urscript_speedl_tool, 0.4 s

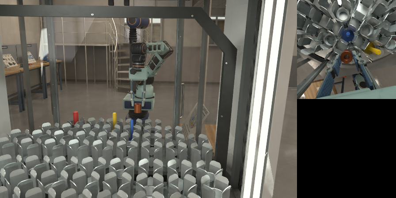R -51 341 1344, -1 100 -10, -100 0 3, 39. Base. Camera 779, 0 23 97, 100 -2 0

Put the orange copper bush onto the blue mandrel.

speedl(in_tool([0.069, 0.056, 0.007, 0.00, 0.00, 0.00]), a=5)
rq_move(201)
set_base([0.000, 0.000, 0.000])
